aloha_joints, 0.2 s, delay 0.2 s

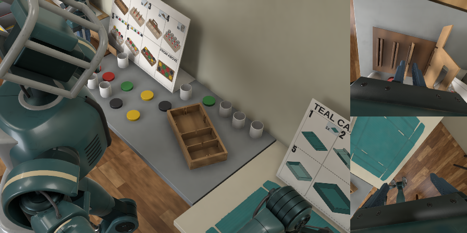R joints 95 54 -75 84 -89 109 -150, 500 -344 263, 0 0 -100, 0 -100 0, 110. L joints 58 125 -106 78 121 -55 68, 24 720 61, 0 0 -100, 80 60 0, 19. Torso joints 356. Base. Camera 269 -727 1124, 6 68 -73, 100 -8 1
[1.008, 2.179, -1.842, 1.367, 2.120, -0.958, 1.178, 0.18, 1.657, 0.949, -1.312, 1.467, -1.553, 1.903, -2.613, 1.00, 0.356, 0.000, 0.000, 0.000]

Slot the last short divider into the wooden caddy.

[1.038, 2.142, -1.900, 1.340, 2.127, -0.922, 1.170, 0.18, 1.657, 0.949, -1.312, 1.467, -1.553, 1.903, -2.613, 1.00, 0.356, 0.000, 0.000, 0.000]
